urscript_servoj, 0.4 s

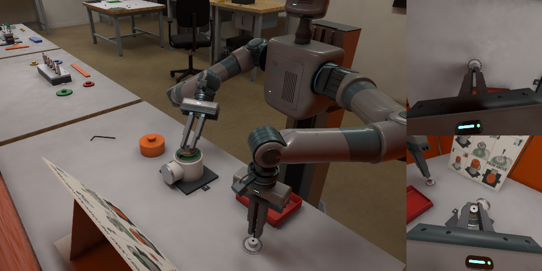R joints 66 13 -59 116 -145 82 43, 648 123 123, 63 53 -56, 65 -76 0, 22. L joints 103 58 -100 85 -84 91 49, 637 469 57, 0 0 -100, 38 -92 0, 9. Torso joints 605. Base. Camera 1018 852 665, -43 -73 -52, -86 51 0
servoj([1.1479, 0.2271, -1.0377, 2.0266, -2.5310, 1.4330, 0.7531]) # right
rq_move(212) # right
servoj([1.7927, 1.0192, -1.7528, 1.4884, -1.4589, 1.5879, 0.8503]) # left
rq_move(237) # left
set_torso([0.605])
set_base([0.000, 0.000, 0.0000])

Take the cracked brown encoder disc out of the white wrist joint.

servoj([1.1476, 0.2268, -1.0371, 2.0264, -2.5289, 1.4318, 0.7532]) # right
rq_move(255) # right
servoj([1.7809, 1.0138, -1.7541, 1.4838, -1.4630, 1.5760, 0.8506]) # left
rq_move(255) # left
